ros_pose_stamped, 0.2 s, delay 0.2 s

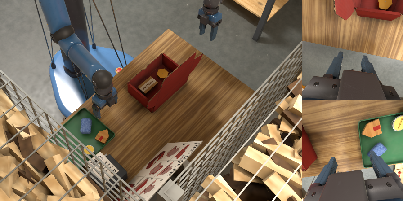R 460 -299 887, 0 0 -100, 2 -100 0, 88. L 559 242 970, 20 -18 -96, -98 3 -21, 50. Base. Camera 1129 -846 2503, -30 38 -87, 74 67 4
right_pose: {position: {x: 0.4600, y: -0.2994, z: 0.8874}, orientation: {x: 1.000, y: 0.008, z: 0.002, w: 0.000}}
right_gripper: {position: 0.0879}
left_pose: {position: {x: 0.5594, y: 0.2421, z: 0.9699}, orientation: {x: -0.685, y: 0.716, z: -0.137, w: 0.011}}
left_gripper: {position: 0.0498}
base: {forward: 0.0000, left: 0.0000, turn_left: 0.000}

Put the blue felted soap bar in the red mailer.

right_pose: {position: {x: 0.4503, y: -0.3324, z: 0.8810}, orientation: {x: 0.990, y: -0.138, z: 0.003, w: -0.001}}
left_pose: {position: {x: 0.5595, y: 0.2421, z: 0.9699}, orientation: {x: -0.685, y: 0.716, z: -0.137, w: 0.010}}
base: {forward: 0.0002, left: -0.0001, turn_left: 0.000}
